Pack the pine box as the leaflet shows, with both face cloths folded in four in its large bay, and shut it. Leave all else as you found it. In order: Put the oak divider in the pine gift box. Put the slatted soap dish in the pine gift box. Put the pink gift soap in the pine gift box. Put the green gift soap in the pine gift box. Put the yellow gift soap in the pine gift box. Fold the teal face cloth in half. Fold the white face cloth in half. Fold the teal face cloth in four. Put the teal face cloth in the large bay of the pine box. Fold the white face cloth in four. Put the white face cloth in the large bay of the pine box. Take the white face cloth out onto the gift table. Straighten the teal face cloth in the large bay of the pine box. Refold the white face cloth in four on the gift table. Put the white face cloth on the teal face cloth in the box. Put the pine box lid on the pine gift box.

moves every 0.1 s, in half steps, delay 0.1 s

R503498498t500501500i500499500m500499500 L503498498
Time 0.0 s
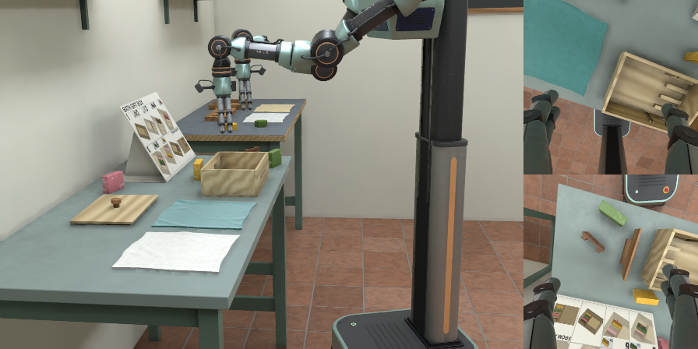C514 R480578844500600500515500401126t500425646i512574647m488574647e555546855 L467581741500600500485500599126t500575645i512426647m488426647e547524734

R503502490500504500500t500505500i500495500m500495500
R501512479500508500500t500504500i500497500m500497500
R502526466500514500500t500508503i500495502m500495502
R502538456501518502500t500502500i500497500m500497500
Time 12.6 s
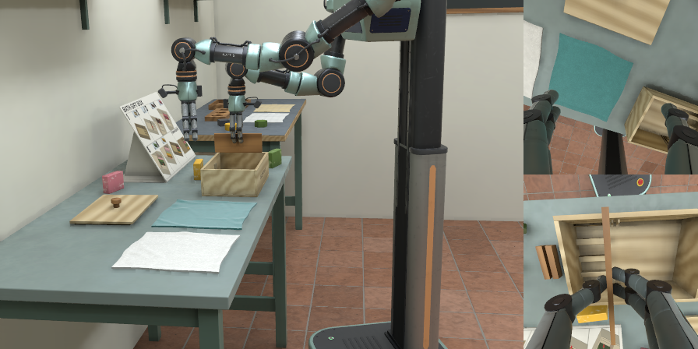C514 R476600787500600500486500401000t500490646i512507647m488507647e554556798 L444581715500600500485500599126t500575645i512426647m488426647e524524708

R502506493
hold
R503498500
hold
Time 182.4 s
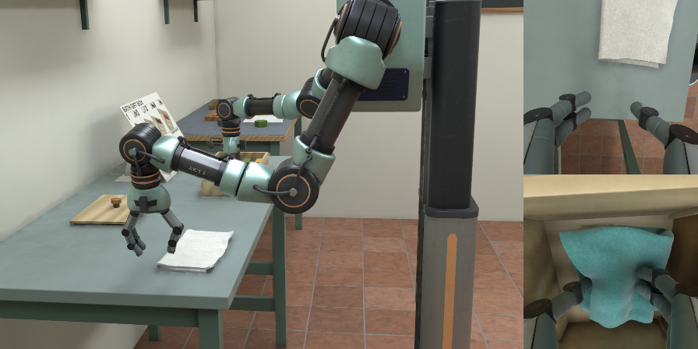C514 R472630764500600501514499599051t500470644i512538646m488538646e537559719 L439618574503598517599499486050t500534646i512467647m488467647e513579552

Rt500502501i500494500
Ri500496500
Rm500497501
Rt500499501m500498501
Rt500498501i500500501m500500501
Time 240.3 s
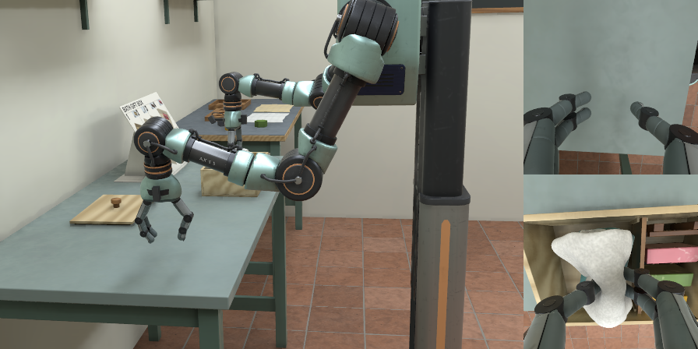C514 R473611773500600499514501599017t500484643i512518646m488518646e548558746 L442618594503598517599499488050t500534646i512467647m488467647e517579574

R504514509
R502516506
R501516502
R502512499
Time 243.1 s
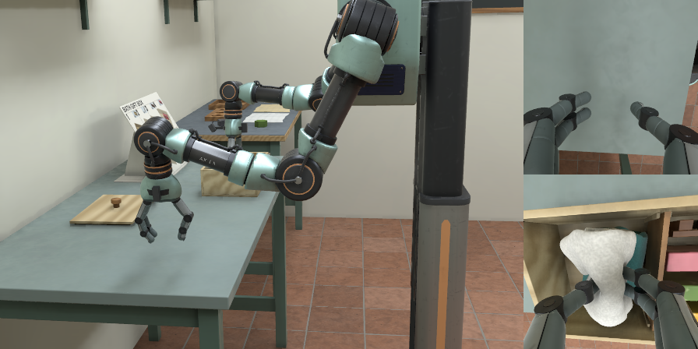C514 R473617770499599490514510598022t500480645i512520647m488519647e547560745 L442618594503598517599499488050t500534646i512467647m488467647e517579574

R502498496t500495501i500504500m500504500
R502496496t500495500i500504500m500504500
R504494495t500496499m500503499
R504492495i500502499m500502499
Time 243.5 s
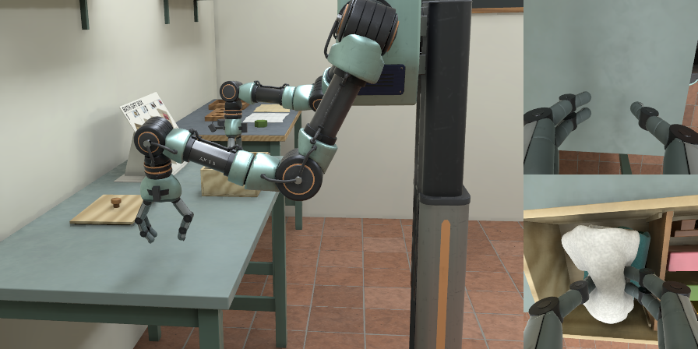C514 R473617769499599490514510598035t500473646i512525647m488525647e548560745 L442618594503598517599499488050t500534646i512467647m488467647e517579574

Ri500500499m500500499
Ri500499500
Rt500506499i500495499m500496499
Rt500512497i500491498m500491498
Rt500518495i500487497m500487497
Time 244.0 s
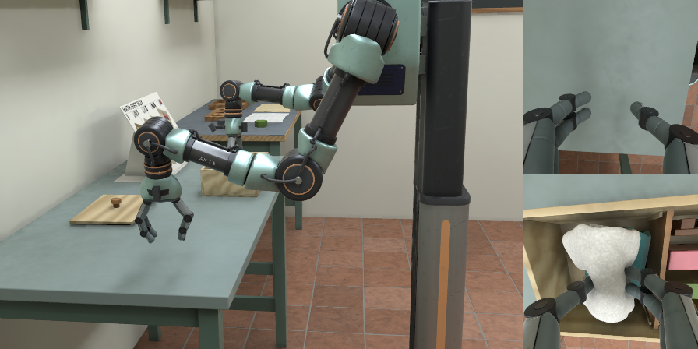C514 R473617769499599490514510598036t500472645i512525646m488526646e548560745 L442618594503598517599499488050t500534646i512467647m488467647e517579574

Rt500513497m500490498
Rt500506499i500494499m500494499
Rt500503500i500496500m500496500
Rt500502500i500497500m500497500
R500494497t500499500i500499500m500500501
Rt500494500i500505500m500505500
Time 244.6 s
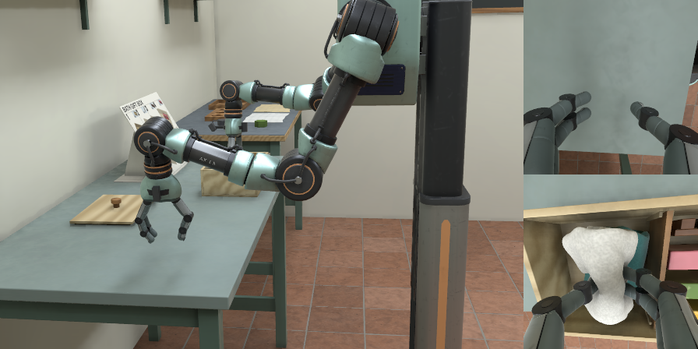C514 R473617769499599490514510598024t500480645i512520646m488520646e548560745 L442618594503598517599499488050t500534646i512467647m488467647e517579574

R502494496t500492501i500507500m500507500
Rt500493501i500508500m500507500
R502496496t500495501i500506500m500506500
Rt500496500
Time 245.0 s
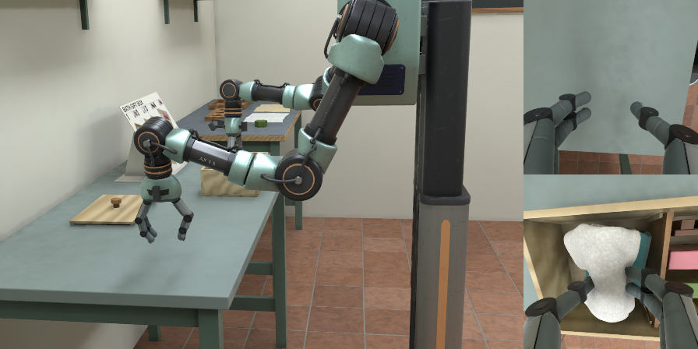C514 R473616769499599490514510598040t500471646i512528647m488527647e548560745 L442618594503598517599499488050t500534646i512467647m488467647e517579574

R502496496t500498500i500501500m500501500
R502494496t500500499
Rt500501500
hold
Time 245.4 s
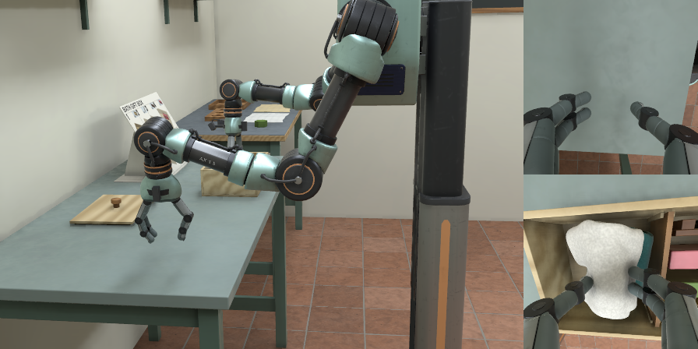C514 R473616768499599490514510598044t500469645i512530647m488530647e548560745 L442618594503598517599499488050t500534646i512467647m488467647e517579574

hold
Rt500502500i500498500m500498500
Rt500504499i500497500m500497500
Rt500509498i500493499m500493499
Rt500513497i500491498m500491498
Ri500492498m500492498
Ri500494499m500494499
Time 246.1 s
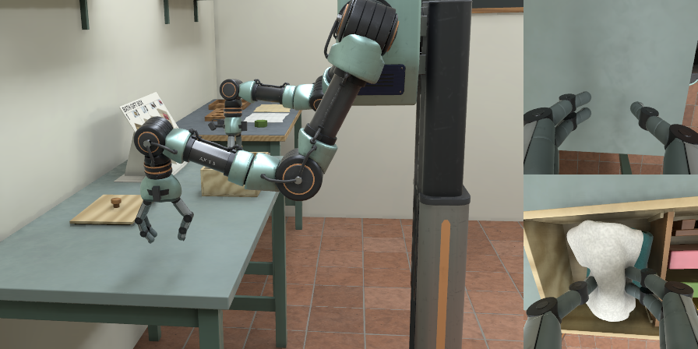C514 R473616768499599490514510598031t500477644i512525646m488524646e548560745 L442618594503598517599499488050t500534646i512467647m488467647e517579574

Rt500502500
Rt500501500i500498500m500498500
hold
Rt500505499i500496499m500496499
Rt500506499i500495499m500494499
Rt500509497i500492498m500492498
Rt500509497i500491498m500491498
Rt500509497
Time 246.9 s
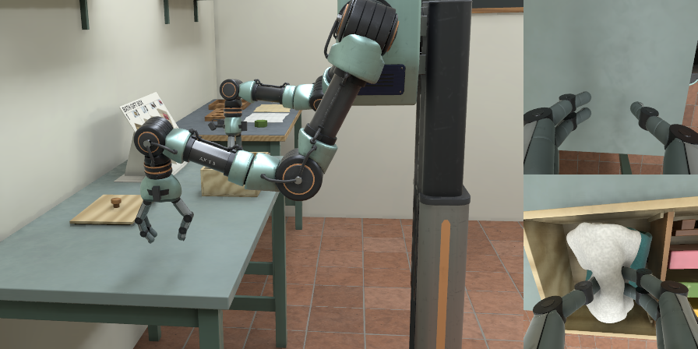C514 R473616768499599490514510598020t500482644i512520645m488519646e548560745 L442618594503598517599499488050t500534646i512467647m488467647e517579574

Rt500507498
Ri500495499m500494499
Rt500505499m500495499
Rt500504499i500497499m500496499
Rt500503500i500497500m500497500
Rt500501500i500499500m500498500
R502496496t500501500m500499500
R502492496t500501500
R502488496t500501500
R502484496i500499500
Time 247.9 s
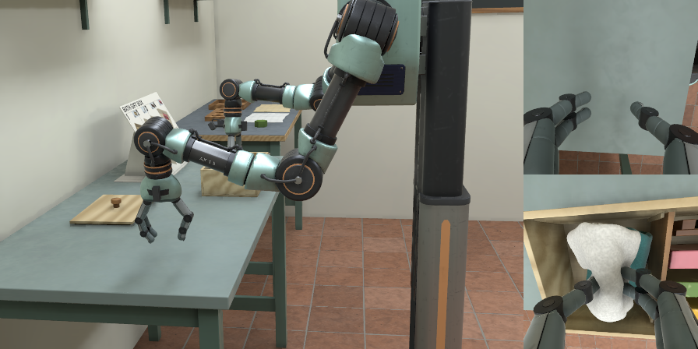C514 R473615768499599490514510598023t500480645i512520646m488520647e548560745 L442618594503598517599499488050t500534646i512467647m488467647e517579574

R502482493t500501500
R501482492
R500482493m500499500
R500482493
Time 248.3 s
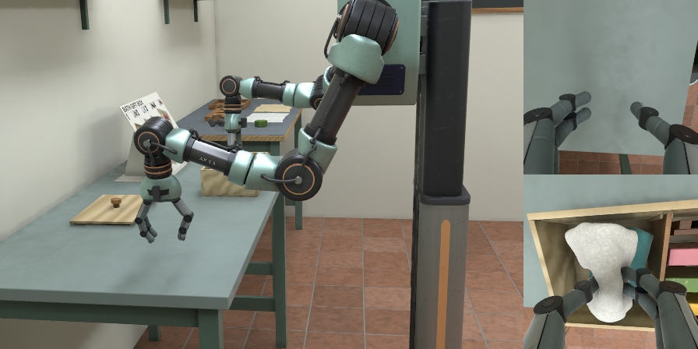C514 R473612767499599490514510598024t500479646i512521647m488520647e549559746 L442618594503598517599499488050t500534646i512467647m488467647e517579574

R501486494
R502492496
R503494498
hold
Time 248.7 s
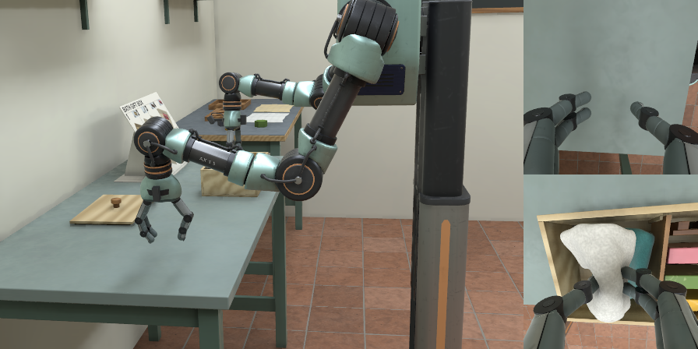C514 R473610766499599490514510598025t500479646i512521647m488521647e549559746 L442618594503598517599499488050t500534646i512467647m488467647e517579574

hold
hold
hold
hold
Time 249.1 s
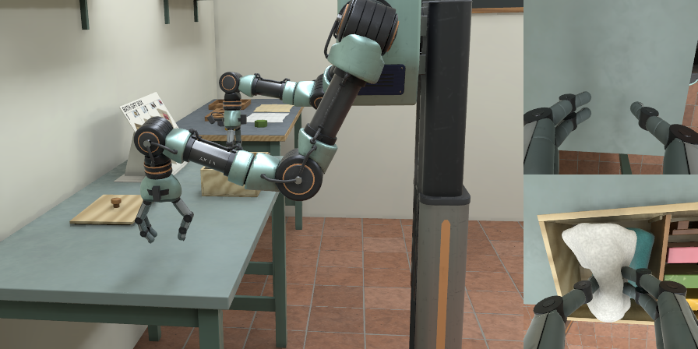C514 R473610766499599490514510598025t500479646i512521647m488521647e549559746 L442618594503598517599499488050t500534646i512467647m488467647e517579574

Rm500498499
Rt500506498i500495499m500495498
Rt500511496i500491497m500491497
Rt500516494i500487496m500487496
Rt500515494i500488496
Rt500519492i500485495m500485495
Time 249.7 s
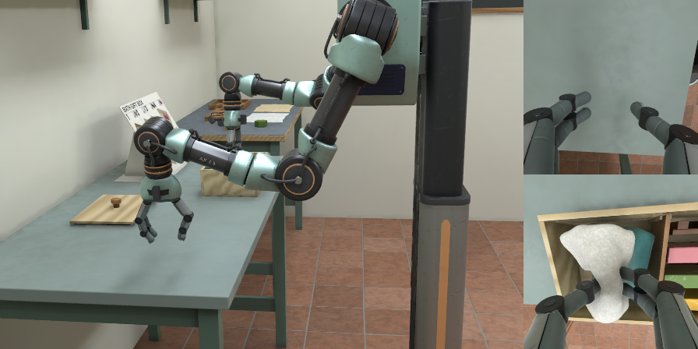C514 R473610766499599490514510598017t500483645i512517646m488517646e549559746 L442618594503598517599499488050t500534646i512467647m488467647e517579574

Rt500519491i500485494m500485494
Rm500485494
Rt500519491i500485494m500485494
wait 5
R502490496
R502482493501500502500
R501472492502500503500
R503466490504498505500
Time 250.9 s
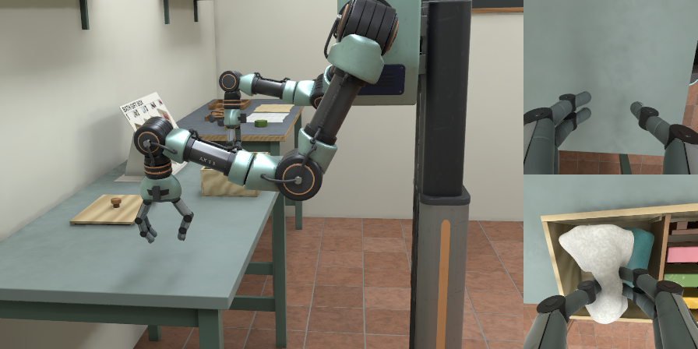C514 R473608766498600490514510599015t500485644i512516646m488516646e549558747 L442618594503598517599499488050t500534646i512467647m488467647e517579574

R502464489505500506500
R502466489505500506500
R502468483504500505500
R501470479504500505500
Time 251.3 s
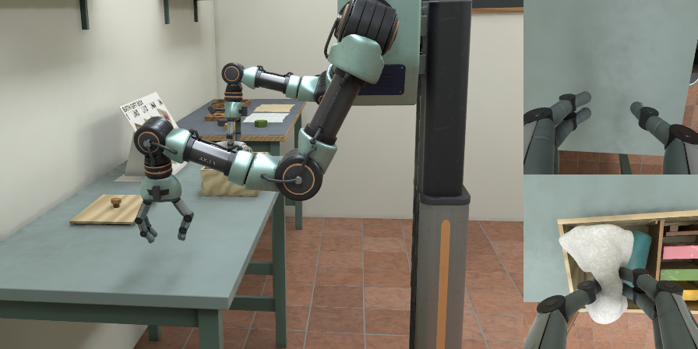C514 R472602764494600494513507599014t500485644i512516646m488516646e552556749 L442618594503598517599499488050t500534646i512467647m488467647e517579574

R501474474504500505500
R498476474504500505500
R497480472504500505500t500518492
R496482468505500504500
